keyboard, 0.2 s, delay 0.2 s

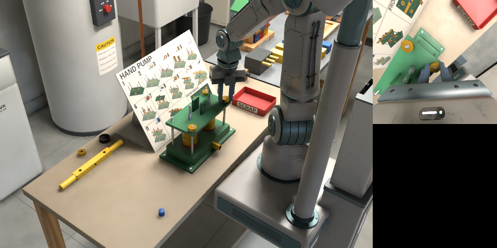R 135 801 1178, 0 100 0, 99 0 16, 25. Base. Camera 965, 0 61 79, 100 0 0

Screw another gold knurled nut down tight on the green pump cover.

> d1 e21 x6
